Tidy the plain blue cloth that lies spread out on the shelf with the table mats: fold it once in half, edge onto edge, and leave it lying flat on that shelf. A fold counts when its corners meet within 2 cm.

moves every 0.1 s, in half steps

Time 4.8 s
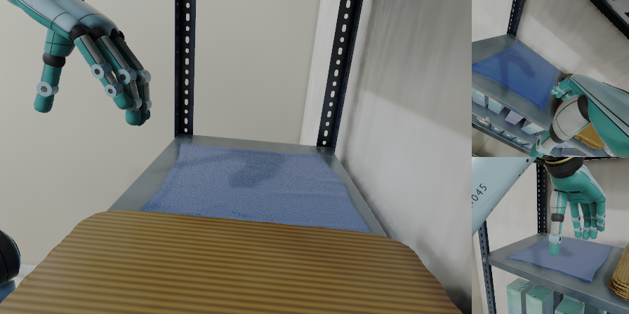C520 R451524361500600500600500491114t518487647i525624648m505625649r485625645l467623622e365555393

hold
R504506499499504498500t500503501i500496501m500496500r500496500l500497501
R514516496498510493500t500507501i500493501m500493500r500493500l500495503
R525532493497520489500t500510501i500491500m500490500r500490500l500493504
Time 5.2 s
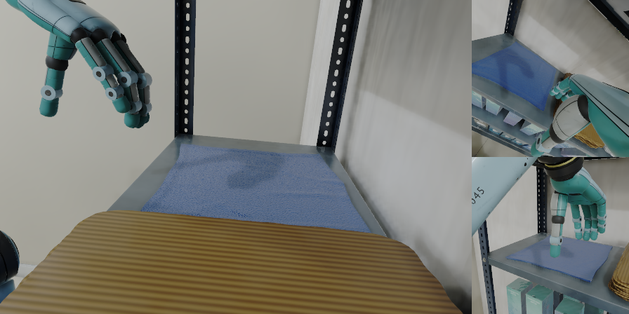C520 R453526360502600499599498488108t518493648i525618650m505619649r485620645l466619624e364555393

R535546488496528486500t500511500i500490500m500489500r500490500l500494503
R542554486495532484500t500510500i500490500m500489500r500489500l501494503
R546558485493536481500t500510500i500490500m500489500r500489500l500495502
R548560486494536479500t500511500i500490500m500489500r500489500l500494502
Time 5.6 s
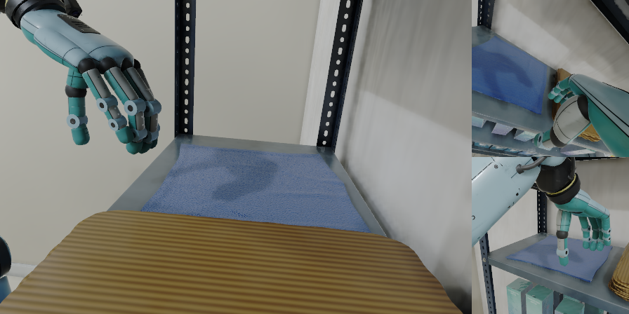C520 R460535358510599496595489470082t518506648i525605649m505605649r485606645l467611628e354557395

R548558487494536479500t500511500i500490500m500489500r500490500l500492502
R541552488493530481500t500510500i500489500m500489500r500490500l500490501
R535542490494524486500t500510500i500489500m500489500r500489500l500490500
R523528494495516488500t500509500i500490500m500495500r500490500l500490500
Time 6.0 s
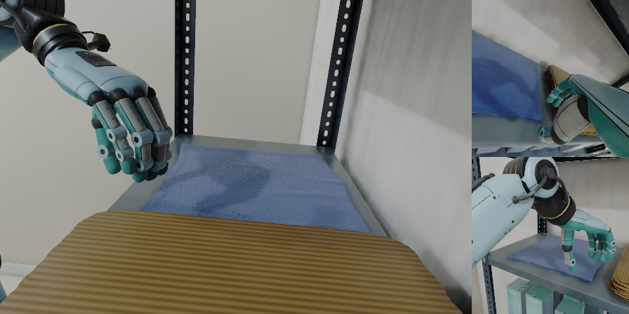C520 R467543355518598490587480455055t518519648i525591649m505591649r485592645l467597630e345559392

R511514497498510493500t500508500i500495500m500495500r500495500l500495500
Rt500502500i500497500m500496500r500497500l500495500
Rt500498500m500499500l500496500
Rt500505499i500496499m500499499
Rt500502500i500499500m500499500
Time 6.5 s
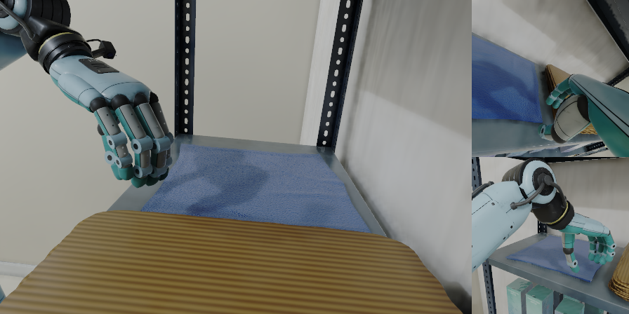C520 R468544355520597489585477453047t518523648i525586649m505588649r485588645l467590630e343560391

R502502501499500502500t500504500i500498500
R508508500503504505500t500499500i500502500
R516514501507508511500i500501500
R523522501510512516500
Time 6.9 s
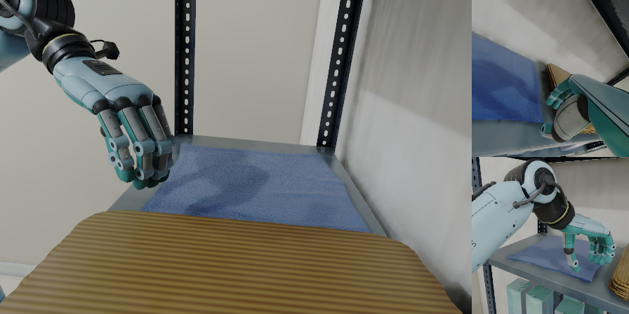C520 R469545355517598490585480451044t518525648i525586649m505587649r485588645l467590630e345559390

R527526500511512518500
R527526500513514521500
R527528500513514521500
R523528501509512517500
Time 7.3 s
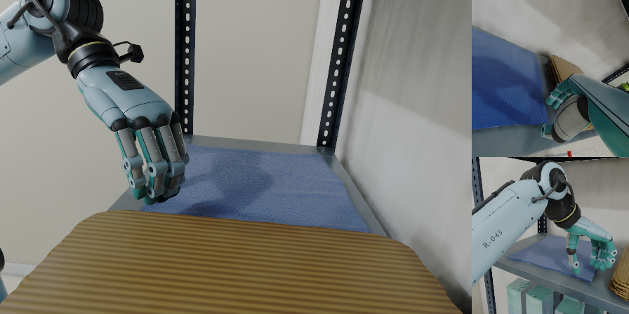C520 R473549355506600496582493443044t518524648i525586649m505587649r485588645l467590630e354556387

R518530501509510513500
R512530502
R506530500
hold
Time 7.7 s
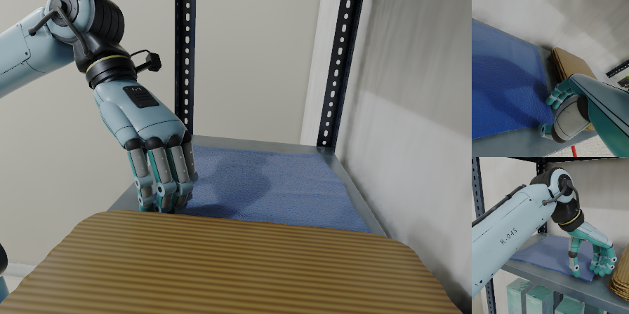C520 R475554356501600500580499440044t518524648i525586649m505587649r485588645l467590630e357555386

R500510500
hold
hold
R502504501t500502500i500498500m500498500r500498500l500498500
R502506501t500505500i500495500m500495500r500495500l500495500
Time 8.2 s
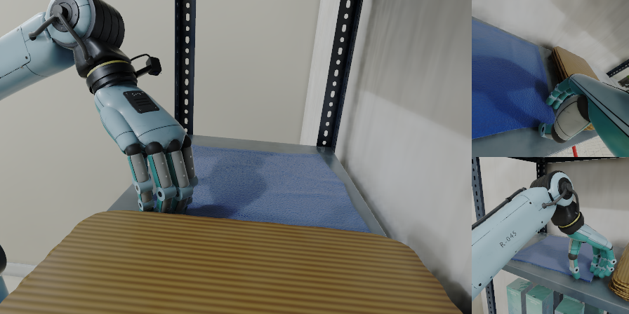C520 R475556356501600500580499440042t518525648i525586649m505586649r485587645l467589630e357556386

R503506503r500495500l500495500
R503506503t500504500i500495500m500495500r500495500l500495500
R505506504t500504500i500495500m500495500r500495500l500495500
R505506504m500495500r500495500l500495500
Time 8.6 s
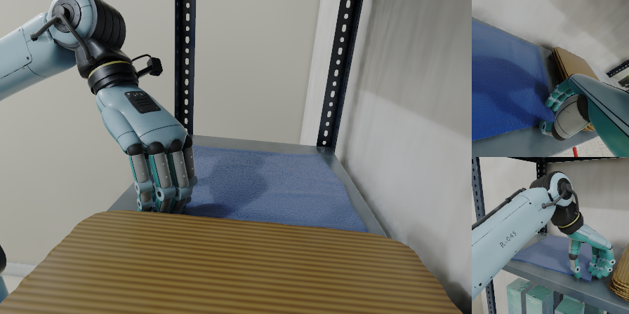C520 R476556356501600500580499440031t518531648i525580649m505579649r485580645l467582630e357556386

R505506506t500504500i500496500m500495500r500495500l500495500
Rt500504500i500496500m500495500r500495500l500495500
R505506506t500504500i500496500m500495500r500495500l500495500
Rt500504500i501496500m500495500r500495500l500495500
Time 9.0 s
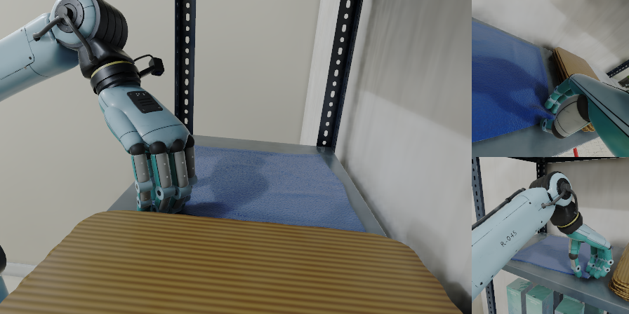C520 R476556357501600500580499440022t518534648i524575649m505574649r485574645l467577630e357556386

R505506504t500504500i501496500m500495500r500495500l501495500
Rt500504500i500497501m500495500r500495500l501495500
R503506503t500504500i500497501m500495500r500495500l500495500
Rt499505500i500496501m500494500r500495500l500495500
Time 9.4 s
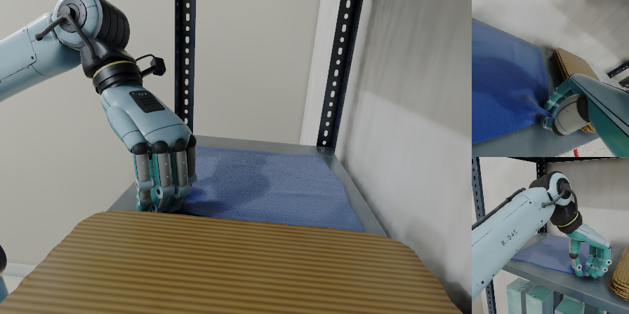C520 R477556357501600500580499440012t518539648i525570649m505568649r485568645l467570630e357555386

R502506501t499505500i500495500m500494500r500495500l500495500
Rt500505500i500494500m500494500r500495500l500495500
Rt500505500i500494500m500494500r500495500l500495500
R502504501t500506500i500494500m500494499r500494500l500495500
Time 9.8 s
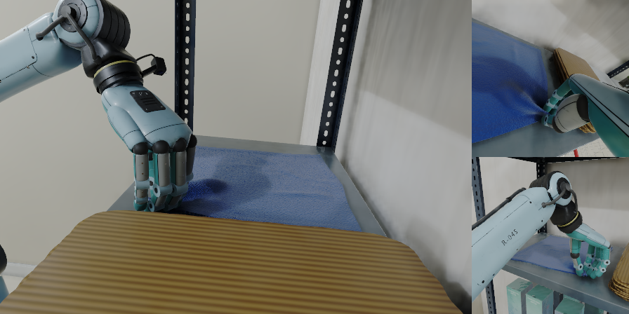C520 R477555357501600500580499440003t518542649i525564650m505561651r485561645l467563630e358555386

R508490500495498496500t500508500i500497500l500496500
R516472501491496489500t501509498i500495498
R525452501486494479500t501517495i499490497m500494497
R529438501483492474500t502523492i499487495m501492496
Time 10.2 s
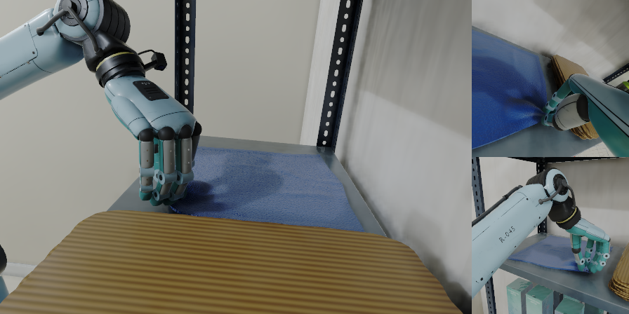C520 R479552357506600496581493441001t518542650i525561650m504560650r485557645l467560630e358555385

R535434500482490471500t502524492
R540436500480490471500
R547442498482488471500
R553446497482488469500
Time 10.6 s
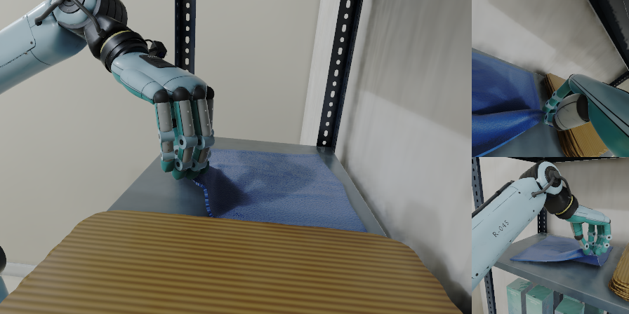C520 R488540356524596485581472449000t518544649i526563650m505560651r485557645l467560630e357555384

R564450497484484470500
R573452495485484473500
R573460493489484476500
R565468493491486481500
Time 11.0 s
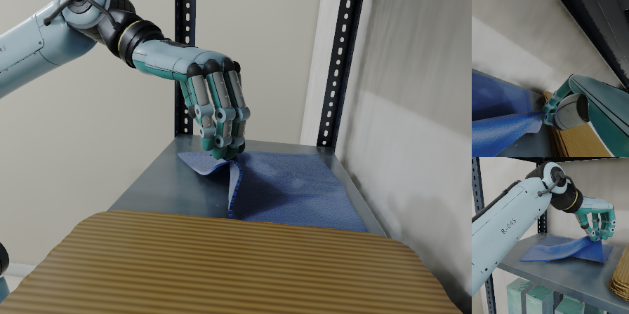C520 R500532355539590480580456459000t518545649i526563650m505560651r485557645l467560630e361555384

R541482496494490486500
R521490498
hold
hold
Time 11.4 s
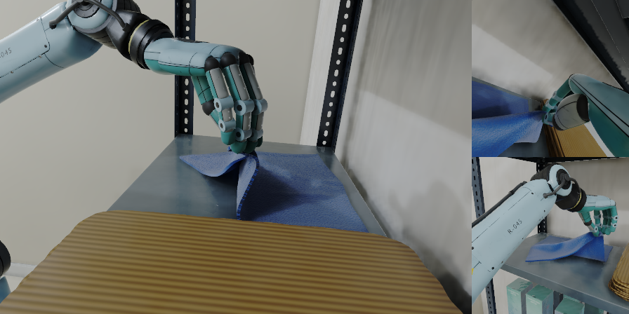C520 R504530355543588479579452462000t518545649i526563650m505560651r485557645l467560630e363554384

hold
hold
R522500496500494500500
R545502491500490500500
R571506488501484502500
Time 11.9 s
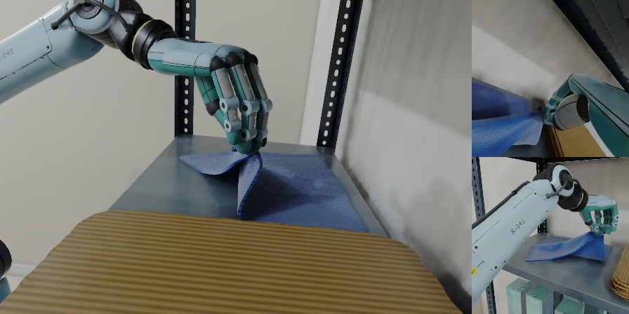C520 R507530355544588480580452464000t518545649i526563650m505560651r485557645l467560630e365554384

R584512486502482507500
R588520487505480512500
R590532488505482516500
R583540490508484521500
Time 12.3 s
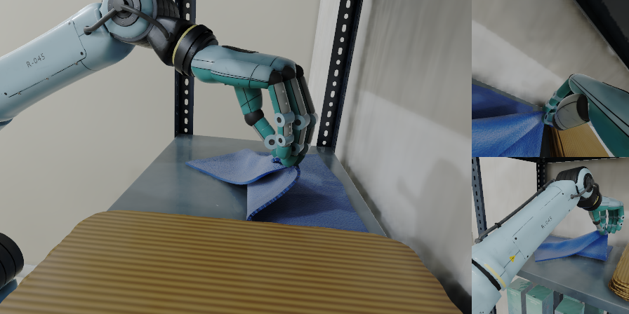C520 R521533353540591487586458472000t519545649i526563651m505560651r485557645l467560630e380553382

R576546490507488525500
R563548492506492523500
R550548494505494516500
R537546497
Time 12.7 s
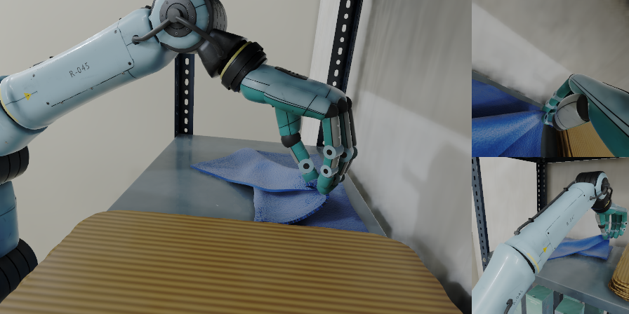C520 R531540351530595492592469476000t519545649i526563650m505560650r485557645l467560630e396553379

R530544497
R526544497
R522540496500500500500
R515528498
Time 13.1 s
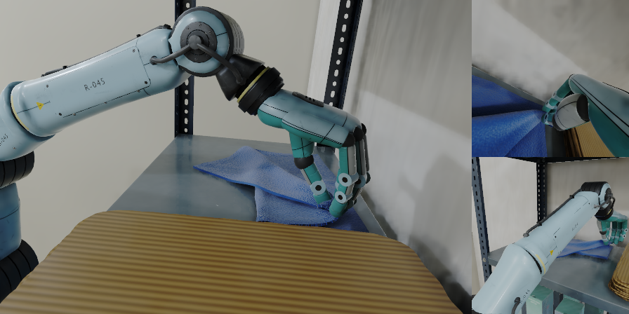C520 R536549351527596493593472476000t519545649i526563650m505560650r485557645l467560630e397554379

hold
hold
hold
Rt498501498i499503501m500504500r500503500l500503500
Rt498498499
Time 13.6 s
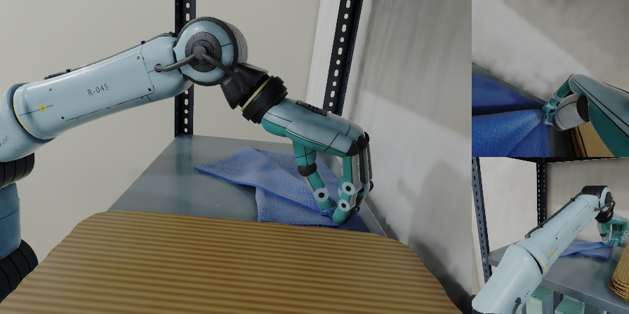C520 R537550351527596493593472476000t519544649i526564651m505560650r485558645l467560630e398554379

Rt498497499i499503501r500503500l500503500
R500500500499500502500t498494500i499503501m500504500r501503500l500503500
Rt499493500i499503501m500504500r501503500l500503500
Rt499492500i499503501r501503500l500503500
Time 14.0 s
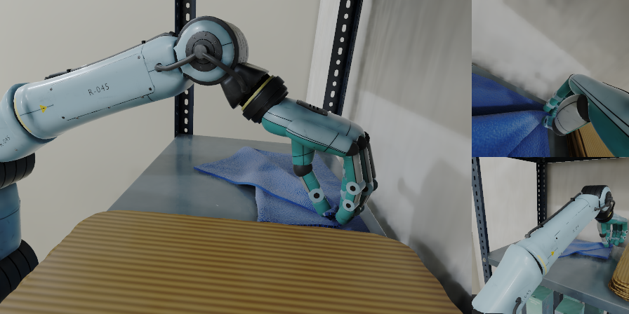C520 R537550351527596493593472476009t517540648i525568652m505565650r486561645l467564630e398554379

Rt498492500i500503501m500504500r501503500l500504500
Rt498491500i500503501m500504500r501503500l500504500
Rt498491500i500503501r500503500l500505501
Ri500503501m500504500r500503500l500505501
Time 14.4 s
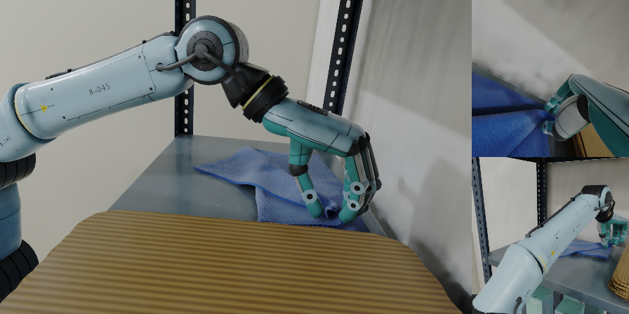C520 R537550351527596493593473476024t515529648i524571652m505570650r487565645l467569630e398554379

Rt500497500i500503501m500504500r500503500l500505501
Ri500503501r500503500l500504500
Ri500503500m500504499r500503500l501504500
Rt500501499i500503500m500504499r499503500l501504500
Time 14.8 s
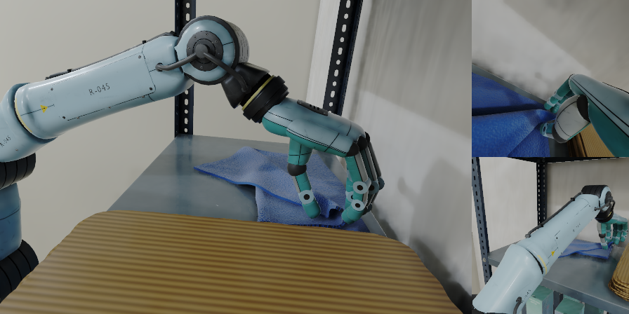C520 R537550351527596493593473476032t514525648i524575653m505575650r487569645l467575631e398554379

R494488500499498496500t503510500i501504498m500501499r498507500l500504499
R483470501497492489500t503507500i501504497m500503500r498510500l500506499
R470452503497486482500t503501500i501509498m500506500r499511500l500508499
R460444509496478480500t501493500i500509499m500509500r500511500l500510500
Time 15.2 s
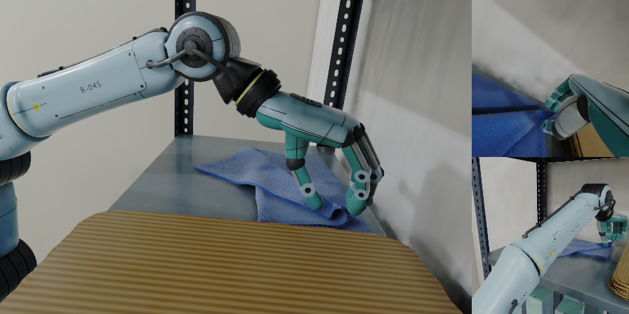C520 R536548351530595493593469479028t517532648i525579650m505578649r485578645l467581630e395553379

R452452519493470483500i500506499m500507500r500508500
R448470534491462489500
R447486544489458495500
R447496551489456496500
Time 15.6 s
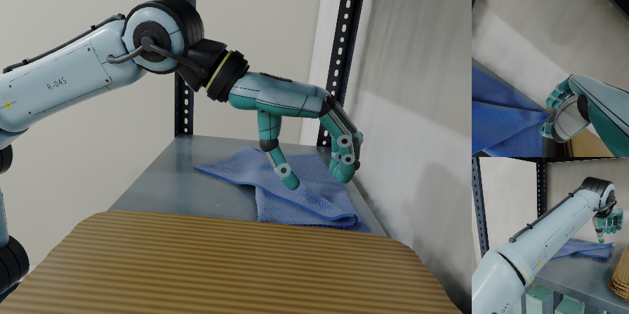C520 R527541356539592495592460500043t517525648i525586649m505586649r485587645l467589630e386553381

R448498553490454499500
R448500553490454499500
R448500553489454501500
R448500553489454501500
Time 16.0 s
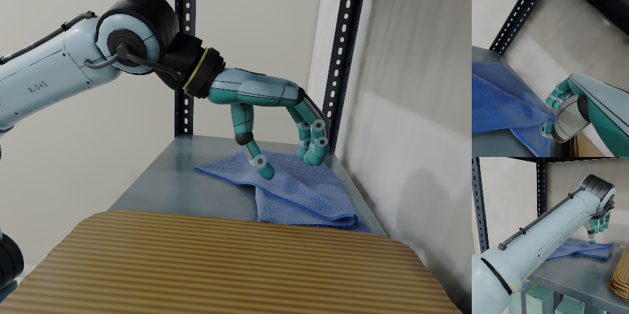C520 R519540365541591499588460526044t517525648i525586649m505586649r485587645l467589630e380553383

R448502553489454501500
R448504553489452503500
R448508553488454505500
R448510555489454509500
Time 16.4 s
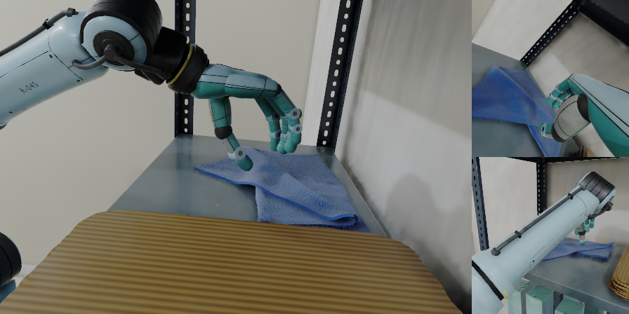C520 R512541373541591503580463548044t517525648i525586649m505586649r485587645l467589630e377553384

R447514557488454511500
R447516557488454513500
R447518557488454513500
R447518557488456513500
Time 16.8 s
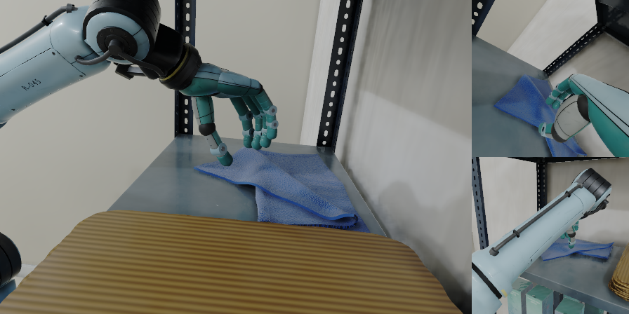C520 R502543383534594506564472572044t517525648i525586649m505586649r485587645l467589630e377553384

R449518558488456513500
R449518558486456512500
R453516552488460513500
R460514542490466512500
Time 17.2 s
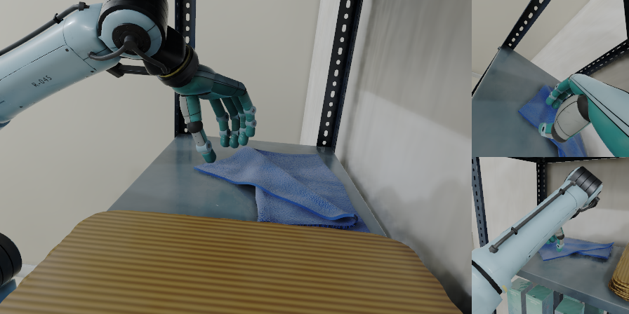C520 R493546393527596505546482587044t517525648i525586649m505586649r485587645l467589630e378553383

R472510529493476508500
hold
hold
hold
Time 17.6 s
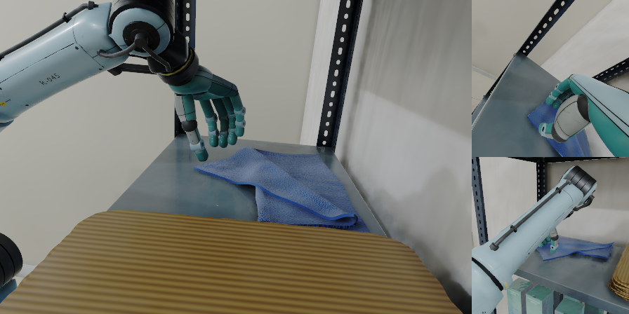C520 R489547397524597505537486592044t517525648i525586649m505586649r485587645l467589630e379553383

R499500502
hold
R500500500
R504508499494498506500
R510518501488496511500
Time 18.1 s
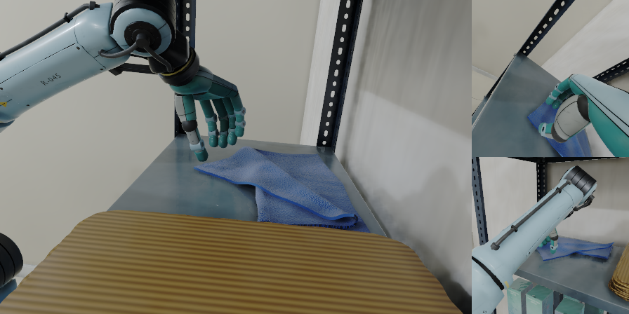C520 R489548397522597505537487592044t517525648i525586649m505586649r485587645l467589630e379553383

R516528503483496516500
R514534502483496516500
R510536501
R506534500494498506500
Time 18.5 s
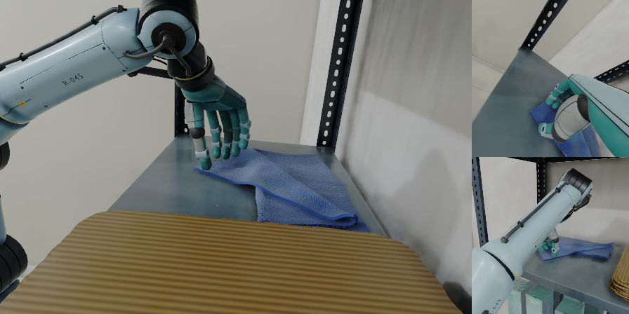C520 R491552397515599497535498594044t517525648i525586649m505586649r485587645l467589630e385553382

R502524501
hold
R500506500
hold
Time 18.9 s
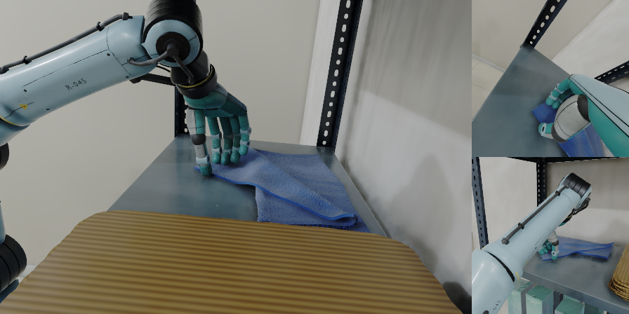C520 R492556397513599496535500594043t517525648i525586649m505586649r485587645l467589630e384553382

hold
R502506499t500505500i500498501m500496500r500496500l500497500
Rt500507500i500496501m500495500r500495500l500496500
R504506499i500496500m500495500r500495500l500496500
R507508498t500506500i500493500m500494500r500495500l500495500
